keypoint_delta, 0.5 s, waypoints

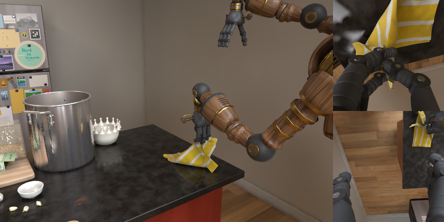R 323 54 1328, 0 100 0, -83 0 -56, 126, tips 0 -75 145, 23 74 147, 0 74 147, -23 74 147. L 153 472 1148, 3 99 15, -30 -13 94, 0, tips 0 0 141, 23 4 142, 0 -15 149, -23 4 142. Camera 1514, 0 28 96, 100 0 0

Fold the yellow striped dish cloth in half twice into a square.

R500500500 L499493502501498507503498508t500489493i500500500m500520492r500500500
